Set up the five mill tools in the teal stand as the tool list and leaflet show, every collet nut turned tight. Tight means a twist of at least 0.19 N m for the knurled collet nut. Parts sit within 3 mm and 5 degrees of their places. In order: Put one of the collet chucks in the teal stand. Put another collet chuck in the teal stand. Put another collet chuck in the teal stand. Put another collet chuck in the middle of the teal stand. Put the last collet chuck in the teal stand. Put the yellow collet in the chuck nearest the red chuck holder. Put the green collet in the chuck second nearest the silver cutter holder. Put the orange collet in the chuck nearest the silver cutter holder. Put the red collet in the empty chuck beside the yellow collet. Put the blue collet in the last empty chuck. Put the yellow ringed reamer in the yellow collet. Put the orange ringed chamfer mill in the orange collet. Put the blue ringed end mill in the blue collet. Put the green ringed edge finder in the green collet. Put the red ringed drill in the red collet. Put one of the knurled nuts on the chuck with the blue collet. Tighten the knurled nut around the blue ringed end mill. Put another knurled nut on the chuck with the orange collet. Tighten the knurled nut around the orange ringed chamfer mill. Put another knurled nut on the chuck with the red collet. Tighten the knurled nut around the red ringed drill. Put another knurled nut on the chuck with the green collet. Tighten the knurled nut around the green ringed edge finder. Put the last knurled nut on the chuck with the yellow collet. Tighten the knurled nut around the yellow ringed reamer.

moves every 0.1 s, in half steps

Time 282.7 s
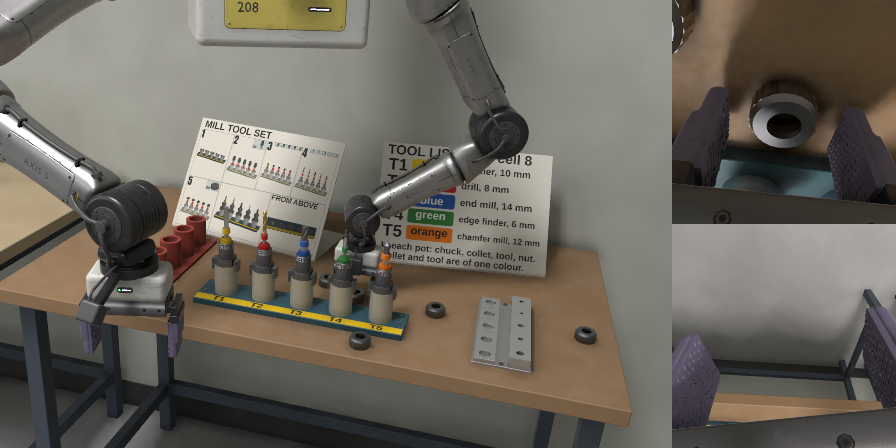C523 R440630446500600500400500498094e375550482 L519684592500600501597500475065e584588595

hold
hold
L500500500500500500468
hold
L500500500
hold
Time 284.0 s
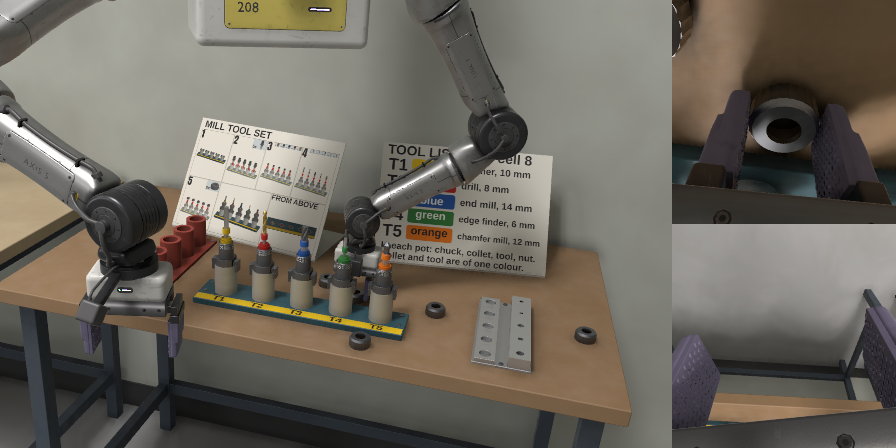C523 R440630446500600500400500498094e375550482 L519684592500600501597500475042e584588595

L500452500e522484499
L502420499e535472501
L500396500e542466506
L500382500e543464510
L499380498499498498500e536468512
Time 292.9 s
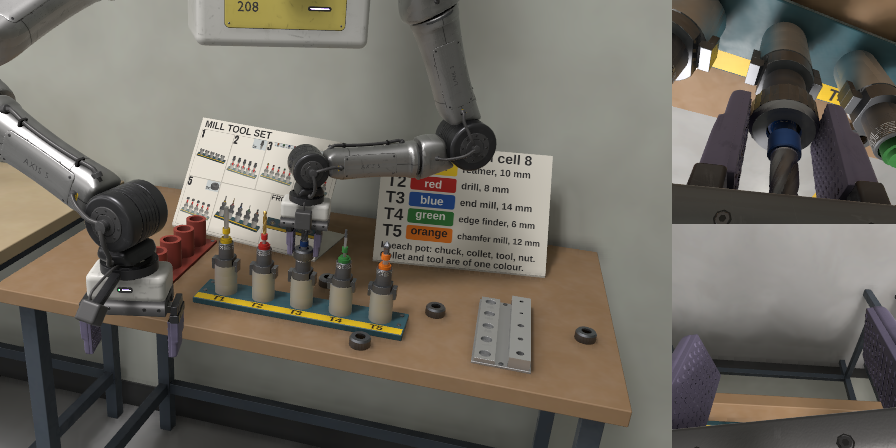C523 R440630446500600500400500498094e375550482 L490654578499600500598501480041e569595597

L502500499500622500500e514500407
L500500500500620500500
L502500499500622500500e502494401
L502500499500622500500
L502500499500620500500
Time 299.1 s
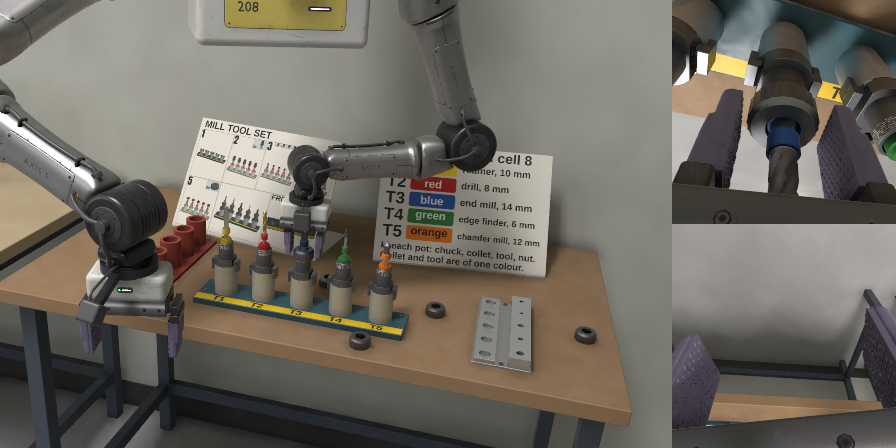C523 R440630446500600500400500498094e375550482 L490654578500600501600500496050e568596599

L498500501500382500500
L498500497500382500500e466492579
L498500501500380500500
L500500500499380498500e455486580
L498500501499388498484
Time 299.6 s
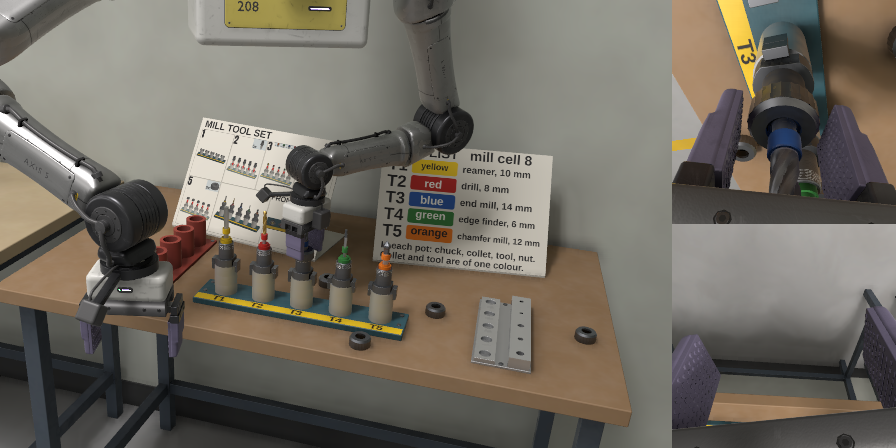C523 R440630446500600500400500498094e375550482 L491654578499600501550500586050e559593620

L497500499497420499500
L500500500498462501500
L502500499500522500500e515506482
L500500500500570500500
L500500500500602500500e548516430
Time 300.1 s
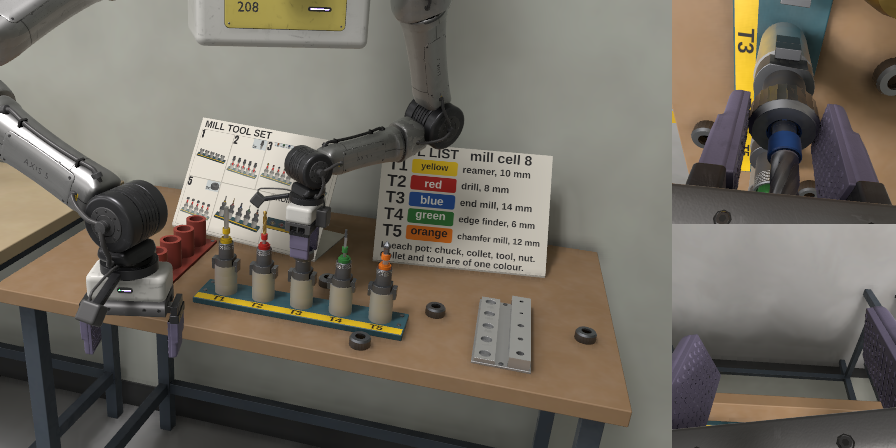C523 R440631446500600500400500498094e375550482 L490654578499600500530500595042e557593623

L500500500500616500500
L500500500500620500500e544510415
L500500500500620500490
L500500500500620500500e532506413
L500500500500620500500
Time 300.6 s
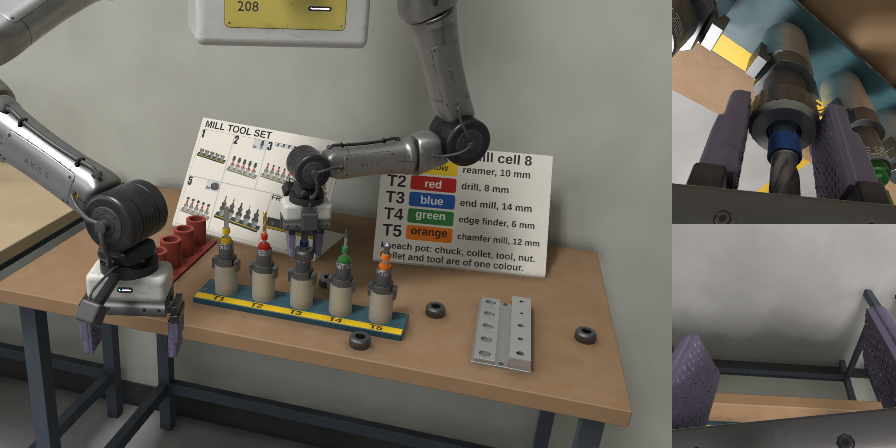C523 R440630446500600500400500498094e375550482 L490654578500600500599500512042e568595602

L500500500500620500500e521502410
L502500499500620500500
L502500499500620500500e509496406
L502500499500620500500
L502500499500620500500
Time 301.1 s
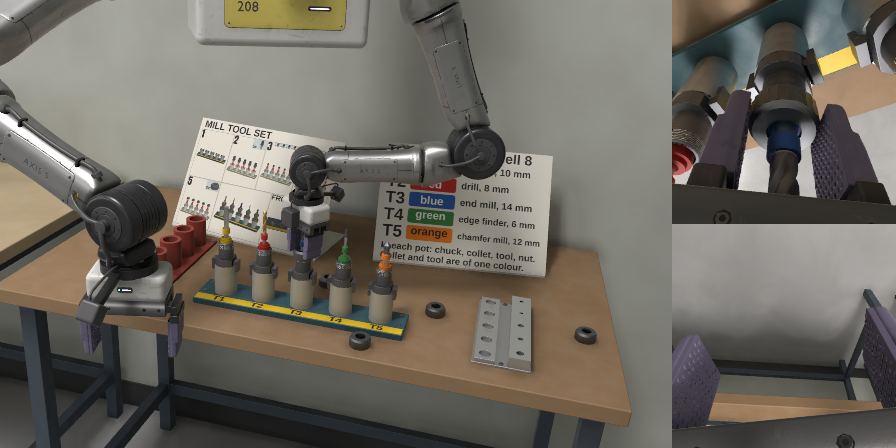C523 R440630446500600500400500498094e375550482 L490654578500600500556501417041e571595578

L502500499500618500500e488490401
L502500499499618498500
L502500499499614498515
L502500499499582498508
L502500499500544500500
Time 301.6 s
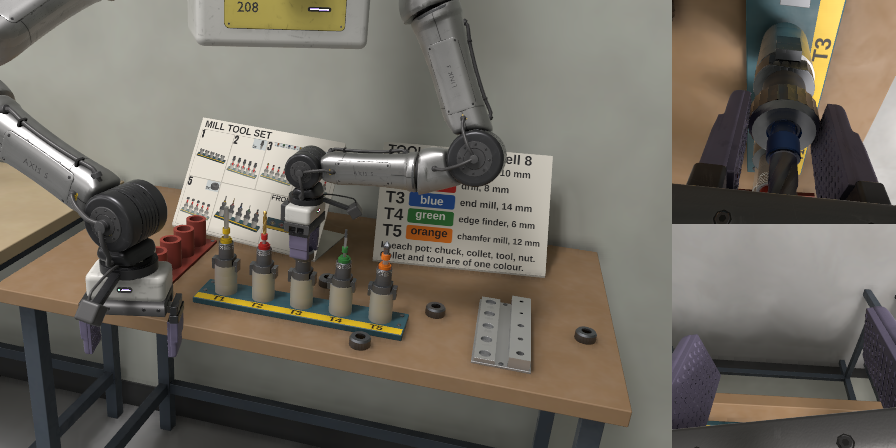C523 R440630446500600500400500498094e375550482 L490654578500600500467500406041e567592556

L500500500500518500500
hold
hold
hold
hold
hold
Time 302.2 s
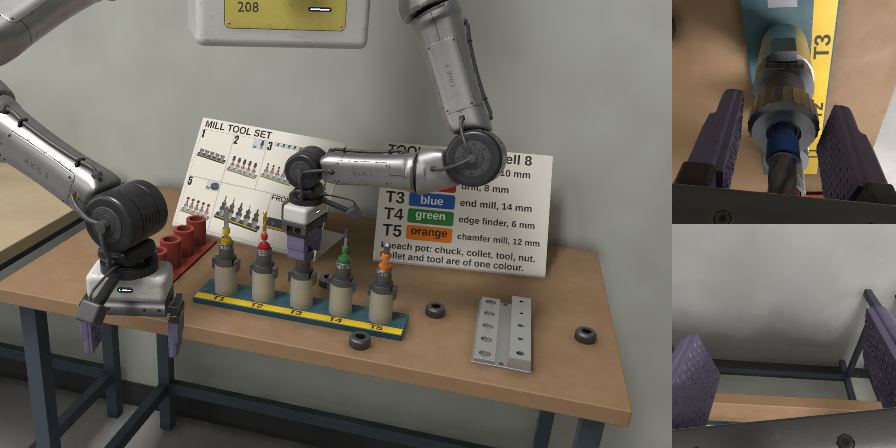C523 R440630446500600500400500498094e375550482 L490654578501600500456500410049e566591554

L500500500500460500500e510504526
L500500500500420500500
L501500502500396500500
L500500500500386500500e518516593
L500500500500382500500
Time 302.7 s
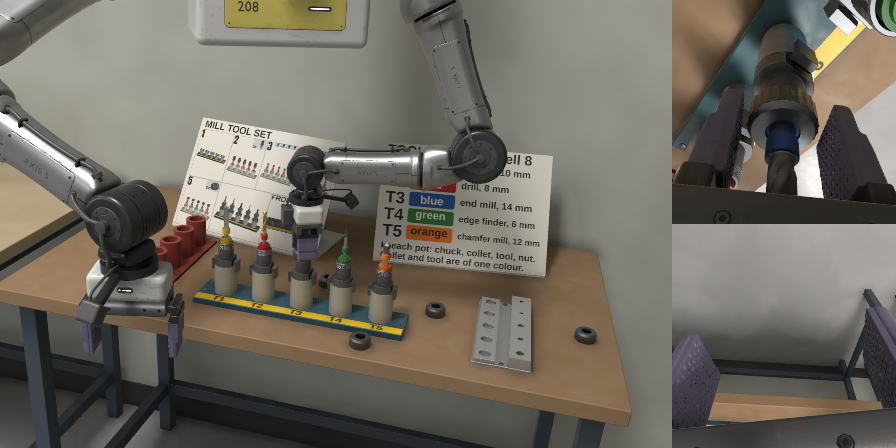C523 R440631446500600500400500498094e375550482 L490654578501600501533501406049e570594570

L500500500500380500500
L499500503500382500500e499506592
L500500500498382501500
L499500498497380499500e489502586
L501500502500380500500
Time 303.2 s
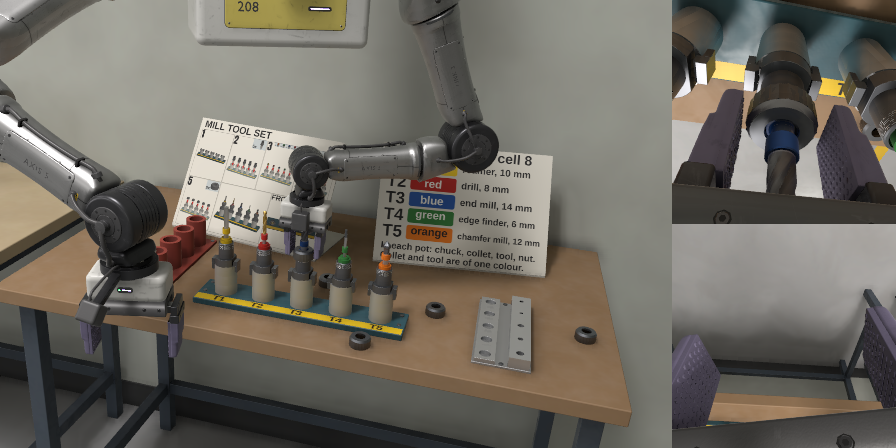C523 R440631446500600500400500498094e375550482 L490654578500600501599500485049e570596594

L498500501500380500500
L500500500500380500500e472494585
L497500499499382498500
L499498498497382499500e462490579
L498500501498380501500
